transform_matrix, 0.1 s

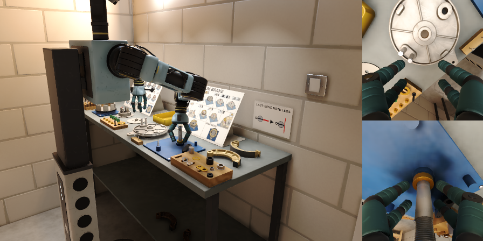R 400 -37 44, -23 -23 -95, 71 -71 0, 41, tips 19 -28 131, 19 29 132, -19 27 131, -19 -27 131. L 344 284 146, -1 0 -100, -72 -70 1, 52, tips 19 33 131, 19 -36 131, -19 -36 131, -19 36 131. Base. Camera -319 -1090 527, 55 79 -29, 82 -57 0
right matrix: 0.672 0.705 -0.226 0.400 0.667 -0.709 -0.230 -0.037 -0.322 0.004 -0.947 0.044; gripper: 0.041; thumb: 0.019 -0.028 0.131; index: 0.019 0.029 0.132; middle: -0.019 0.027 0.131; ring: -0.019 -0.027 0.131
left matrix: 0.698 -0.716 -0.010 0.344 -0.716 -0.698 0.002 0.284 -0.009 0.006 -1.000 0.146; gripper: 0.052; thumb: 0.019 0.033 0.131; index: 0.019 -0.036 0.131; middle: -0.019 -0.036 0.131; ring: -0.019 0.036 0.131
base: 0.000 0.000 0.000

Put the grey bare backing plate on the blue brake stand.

right matrix: 0.641 0.736 -0.219 0.398 0.699 -0.677 -0.229 -0.044 -0.317 -0.006 -0.948 0.061; index: 0.019 0.029 0.131; middle: -0.019 0.028 0.131
left matrix: 0.379 -0.926 -0.004 0.364 -0.926 -0.379 -0.001 0.260 0.000 0.004 -1.000 0.117; gripper: 0.036; thumb: 0.019 0.028 0.131; index: 0.019 -0.025 0.131; middle: -0.019 -0.025 0.131; ring: -0.019 0.024 0.131
